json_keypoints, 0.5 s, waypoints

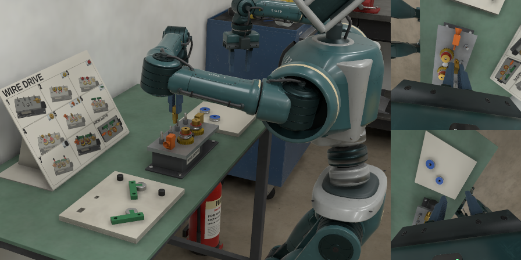R 387 -332 186, 0 0 -100, -77 -64 0, 45. L 448 22 158, 0 0 -100, 100 1 0, 10. Base. Camera -234 1415 791, 37 -83 -41, -91 -42 3
{"right": {"points": [386.9, -332.3, 306.1, 411.6, -311.3, 186.1, 361.9, -352.5, 186.0]}, "left": {"points": [448.4, 22.1, 277.6, 463.2, 21.9, 157.5, 433.0, 21.7, 157.6]}, "base": [0.0, 0.0, 0.000]}

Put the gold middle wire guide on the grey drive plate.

{"right": {"points": [386.9, -332.3, 306.2, 411.5, -311.2, 186.3, 361.9, -352.4, 186.1]}, "left": {"points": [436.3, -23.1, 237.3, 446.4, -24.1, 117.3, 426.4, -24.2, 117.3]}}
